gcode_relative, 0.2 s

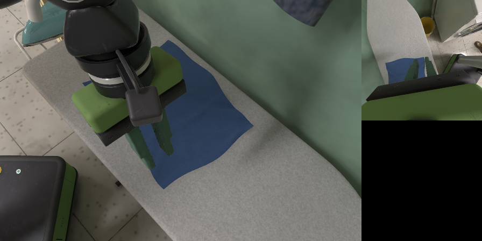R 30 -689 1097, -24 -20 -95, -63 78 0, 22. Camera -92 -706 1462, 43 -5 -90, 0 -100 5

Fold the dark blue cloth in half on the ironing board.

G91 G1 X0.4 Y0.0 Z-20.8 A0.1 B-0.2 C0.0 S22.1
